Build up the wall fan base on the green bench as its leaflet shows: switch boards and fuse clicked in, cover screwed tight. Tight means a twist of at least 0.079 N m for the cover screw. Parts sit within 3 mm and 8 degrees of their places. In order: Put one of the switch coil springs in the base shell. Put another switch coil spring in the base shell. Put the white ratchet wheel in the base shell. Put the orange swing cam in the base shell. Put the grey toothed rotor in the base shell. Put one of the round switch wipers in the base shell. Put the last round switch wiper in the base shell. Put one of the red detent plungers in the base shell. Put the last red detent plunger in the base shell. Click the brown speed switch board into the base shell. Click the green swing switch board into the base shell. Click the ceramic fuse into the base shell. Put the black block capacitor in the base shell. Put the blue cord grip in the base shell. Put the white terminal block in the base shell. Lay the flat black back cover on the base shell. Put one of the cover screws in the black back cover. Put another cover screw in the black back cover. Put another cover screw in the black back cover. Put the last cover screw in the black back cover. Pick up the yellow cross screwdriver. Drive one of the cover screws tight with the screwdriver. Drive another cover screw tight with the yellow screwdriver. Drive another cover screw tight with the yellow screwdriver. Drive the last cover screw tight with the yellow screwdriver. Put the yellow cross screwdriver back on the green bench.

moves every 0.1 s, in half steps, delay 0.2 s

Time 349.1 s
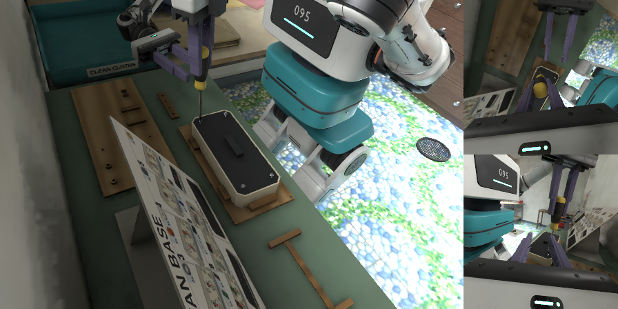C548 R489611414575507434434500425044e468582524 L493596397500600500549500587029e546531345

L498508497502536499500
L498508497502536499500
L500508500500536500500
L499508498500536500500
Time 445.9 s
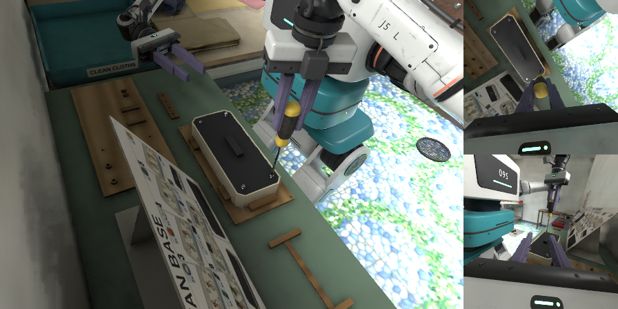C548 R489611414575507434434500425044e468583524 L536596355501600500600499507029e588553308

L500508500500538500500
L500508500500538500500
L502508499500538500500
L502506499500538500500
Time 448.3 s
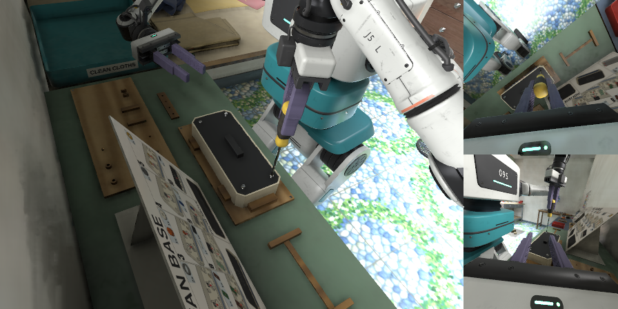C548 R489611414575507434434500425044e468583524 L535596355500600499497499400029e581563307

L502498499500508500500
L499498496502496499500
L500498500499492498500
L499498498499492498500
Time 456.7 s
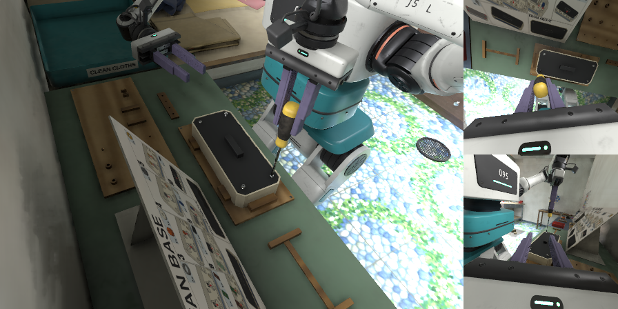C548 R489611414575507434434500425044e468583524 L535596355499600501428499569029e599535314

L500508500500556500500
L502506499500558500500
L499506498502558499500
L499508498502558499500
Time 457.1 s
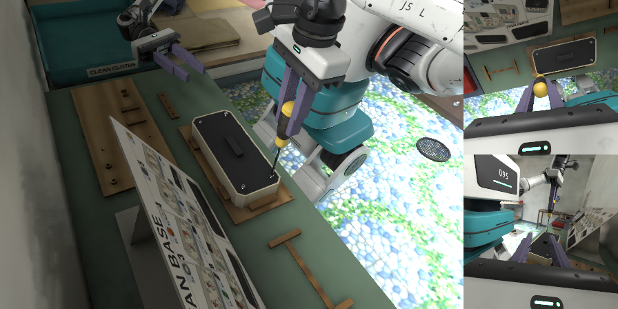C548 R489611414575507434434500425044e468583524 L536597355500600501463499593029e597537313

L500508500500558500500
L500506500500558500500
L500506500500558500500
L500508500500558500500
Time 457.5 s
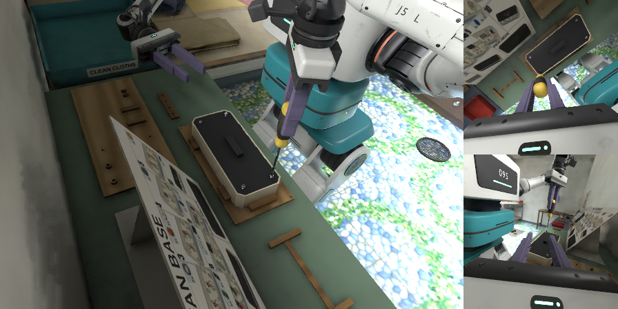C548 R489611414575507434434500425044e468583524 L536597355500600501506499600029e595541312

L500508500500558500500
L501508502500558500500
L503506500500556500500
L499508498502556499500
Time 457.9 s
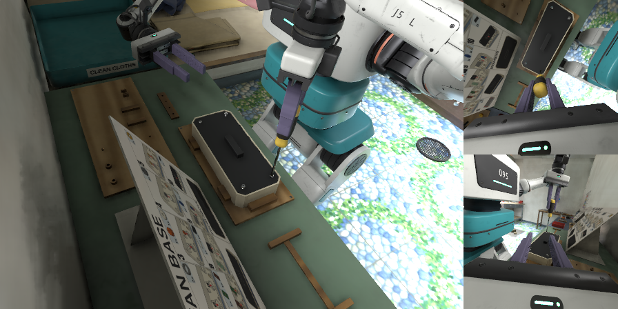C548 R489611414575507434434500425044e468583524 L536597355501600500547499588029e594543310

L500508497502558499500
L499508498502558499500
L500506500500558500500
L500506500500558500500
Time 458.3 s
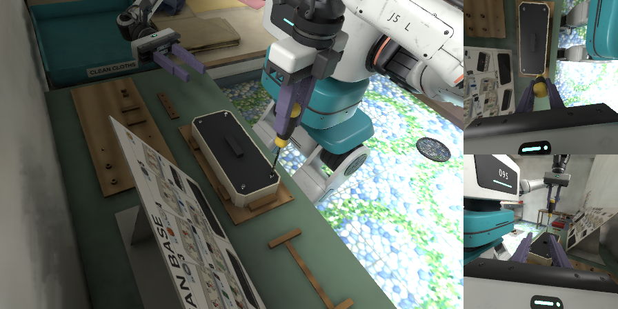C548 R489611414575507434434500425044e468583524 L536597355501600500580499560029e592546309

L500508500500558500500
L501508502500558500500
L501508502500558500500
L499508498502558499500
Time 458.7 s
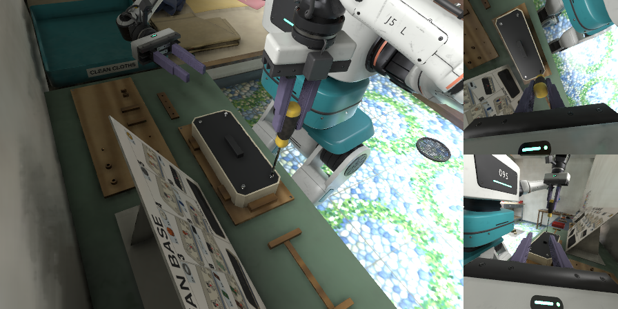C548 R489611414575507434434500425044e468583524 L536597355501600500598499521029e591549309

L500506497502558499500
L499508498502558499500
L501508502500556500500
L500508500500558500500
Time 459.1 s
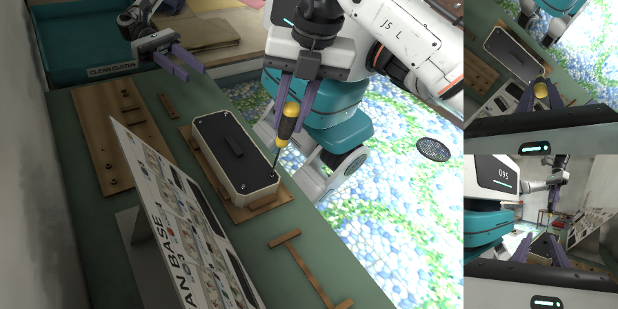C548 R489611414575507434434500425044e468583524 L536597355501600500596499472029e589552308

L503508500500558500500
L499506498502558499500
L499508498502558499500
L502508499500558500500
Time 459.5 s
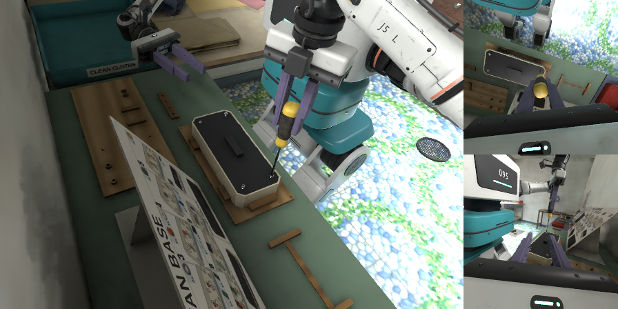C548 R489611414575507434434500425044e468583524 L536597355500600499579499439029e588554307

L500508500500558500500
L502506499500558500500
L502506499500558500500
L502508499500558500500
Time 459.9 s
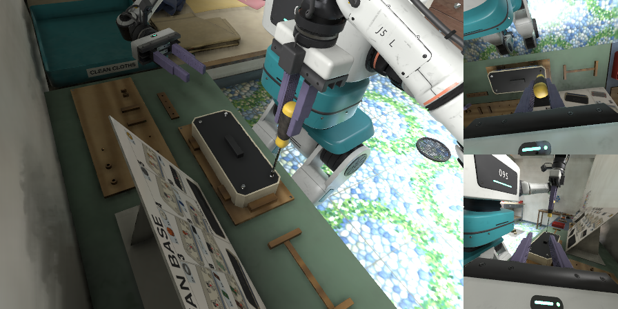C548 R489611414575507434434500425044e468583524 L536597355500600499546499411029e586557307

L498508501499556498500
L498508501499556498500
L500502497502544499500
L500498497502516499500
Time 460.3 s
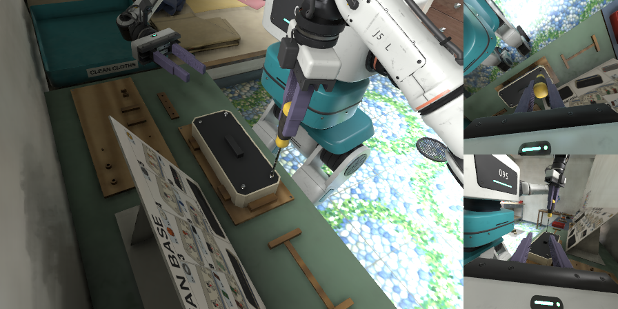C548 R489611414575507434434500425044e468583524 L535597355500600499504499400029e584560307

L502496499500498500500
L502496499500492500500
L500498500500492500500
L500498500
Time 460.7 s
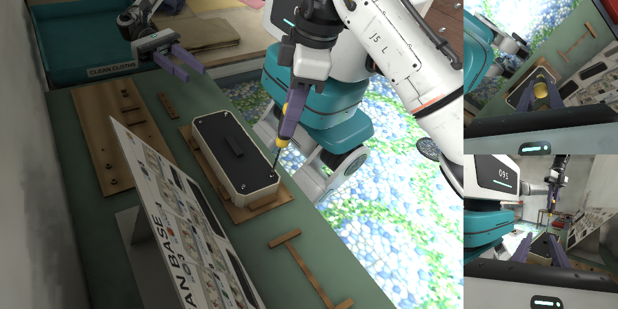C548 R489611414575507434434500425044e468583524 L535596354500600500487500401029e583562307

L500496500
L500494500
hold
hold
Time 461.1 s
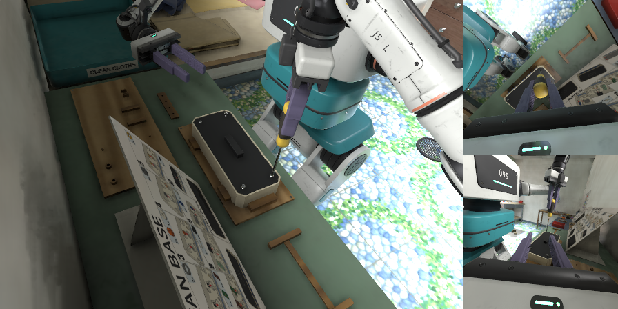C548 R489611414575507434434500425044e468583524 L536596354500600500491500400029e584561307

hold
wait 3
Le504490502
L498500501499480498500e516472501
L502498499500444500500e533448506
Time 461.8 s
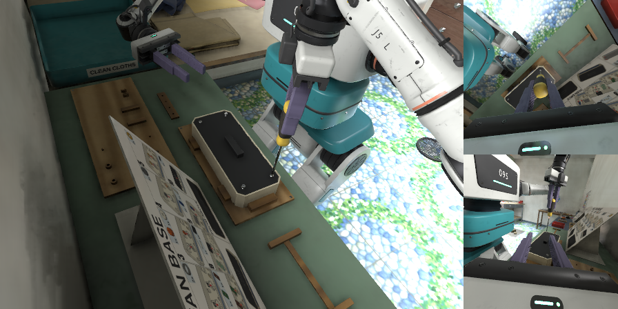C548 R489611414575507434434500425044e468583524 L536595354500600500491500400029e583561307

L500498500500418500500e536446506
L500500500500412500500e525464507
L500500500500412500500e513480505
L501498502498412501500e510484503
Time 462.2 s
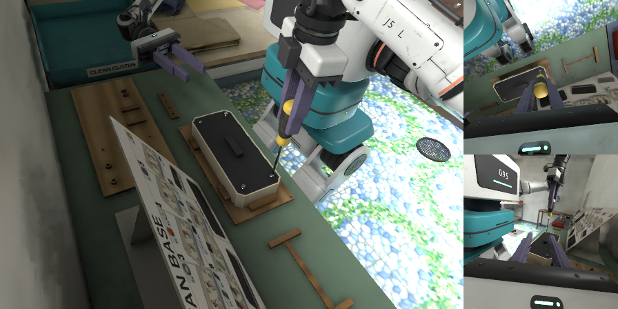C548 R489611414575507434434500425044e468582524 L536595354501600500536499407029e589552308

L502498499500412500500e510484503
L500500500500410500500e510486503
L500500500500410500500e508484504
L498500501499412498500e506484505
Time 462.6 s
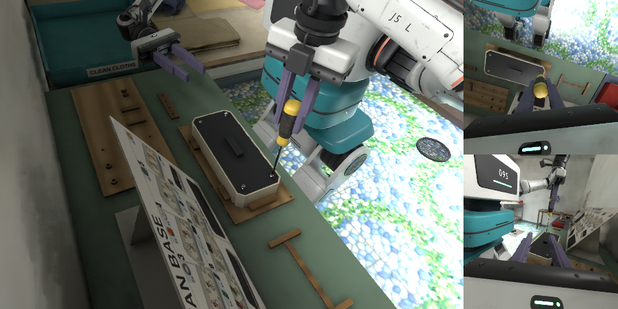C548 R489611414575507434434500425044e468582524 L536595354501600500586499450029e592548309

L500500500500412500500e507484507
L500500500500412500500e509486506
L502498499500412500500e509484506
L501498502500410500500e507484507
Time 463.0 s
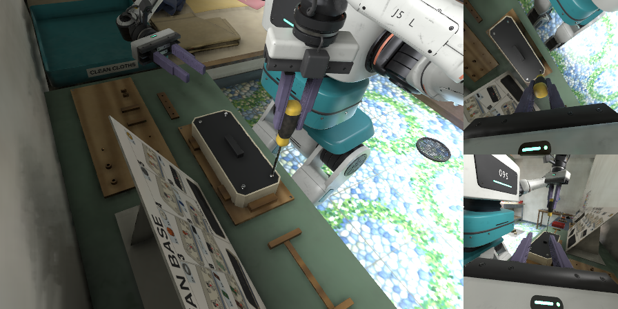C548 R489611414575507434434500425044e468583524 L536595355501600500597499524029e594544310

L500500500500410500500e507484507
L502500499500412500500e507484507
L500500500500412500500e507484507
L501500502500410500500e507484507
